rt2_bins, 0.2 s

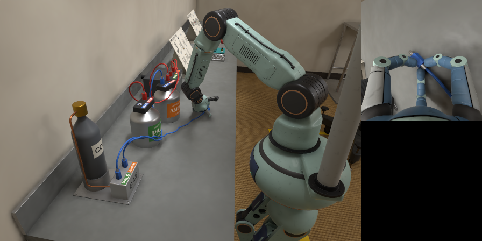R 325 -428 828, -26 -60 -76, 31 70 -65, 16, tips 0 -18 131, 14 6 132, -14 6 132. Base. Camera 228 778 1516, 16 -83 -53, -98 -20 1

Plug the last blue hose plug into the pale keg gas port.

0 128 128 133 128 128 128 253 128 128 128 128 128 128 128 128 128 128 128 128
